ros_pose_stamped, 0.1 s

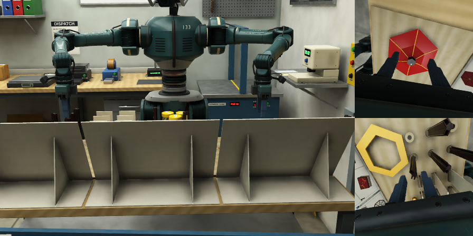R 504 -430 195, 0 0 -100, -100 -1 0, 32. L 450 358 171, 0 0 -100, 100 -1 0, 62. Base. Camera 2002 -12 597, -96 1 -28, 2 100 -1
right_pose: {position: {x: 0.5035, y: -0.4296, z: 0.1945}, orientation: {x: 0.712, y: -0.702, z: -0.002, w: 0.001}}
right_gripper: {position: 0.0322}
left_pose: {position: {x: 0.4497, y: 0.3580, z: 0.1711}, orientation: {x: -0.710, y: -0.705, z: 0.000, w: 0.001}}
left_gripper: {position: 0.0625}
base: {forward: 0.0000, left: 0.0000, turn_left: 0.000}

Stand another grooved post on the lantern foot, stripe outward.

right_pose: {position: {x: 0.5035, y: -0.4295, z: 0.1755}, orientation: {x: 0.709, y: -0.705, z: 0.002, w: 0.005}}
left_pose: {position: {x: 0.4497, y: 0.3579, z: 0.1711}, orientation: {x: -0.710, y: -0.705, z: 0.000, w: 0.002}}
base: {forward: -0.0001, left: 0.0002, turn_left: 0.000}
